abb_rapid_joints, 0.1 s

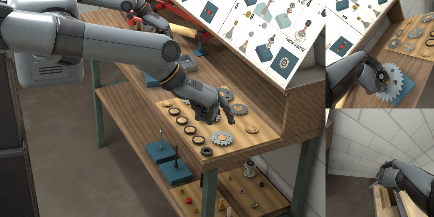R joints 64 147 -75 140 -96 36 -134, 378 -388 363, 9 -3 -100, 94 -34 9, 0, tips 35 77 95, 30 110 121, 6 40 65, -13 38 60. L joints -25 66 3 118 59 -45 3, 450 428 148, -1 0 -100, -97 26 1, 37, tips 17 -16 123, 26 -70 125, 6 -69 125, -13 -42 59. Torso joints 794. Base. Camera 53 -1368 1094, 19 81 -56, 97 -22 0
T_ROB_R: MoveAbsJ [64.2,146.8,-74.9,140.4,-96.2,36.3,-134.3], vmax, fine, tool0;
T_ROB_R: g_MoveTo 0.0;
T_ROB_R: Set_thumb [34.7,76.7,94.5];
T_ROB_R: Set_index [29.5,110.1,120.6];
T_ROB_R: Set_middle [5.6,39.9,64.6];
T_ROB_R: Set_ring [-13.0,37.6,59.6];
T_ROB_L: MoveAbsJ [-24.7,66.0,2.8,118.0,59.0,-44.9,3.4], vmax, fine, tool0;
T_ROB_L: g_MoveTo 37.3;
T_ROB_L: Set_thumb [16.5,-15.9,123.2];
T_ROB_L: Set_index [25.7,-70.5,124.5];
T_ROB_L: Set_middle [5.6,-68.9,124.6];
T_ROB_L: Set_ring [-13.5,-42.2,58.6];
Set_torso [794.3];
Set_base [0.0,0.0,0.0];

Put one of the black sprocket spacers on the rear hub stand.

T_ROB_R: Set_thumb [34.8,76.7,94.5];
T_ROB_R: Set_index [29.4,109.5,120.3];
T_ROB_R: Set_middle [5.6,39.9,64.5];
T_ROB_R: Set_ring [-12.8,37.6,59.5];
T_ROB_L: MoveAbsJ [-24.7,65.6,2.3,117.8,58.6,-44.5,3.3], vmax, fine, tool0;
T_ROB_L: g_MoveTo 22.3;
T_ROB_L: Set_thumb [16.9,-22.5,122.4];
T_ROB_L: Set_index [25.7,-68.1,124.6];
T_ROB_L: Set_middle [5.6,-66.0,124.0];
T_ROB_L: Set_ring [-13.3,-41.7,58.9];
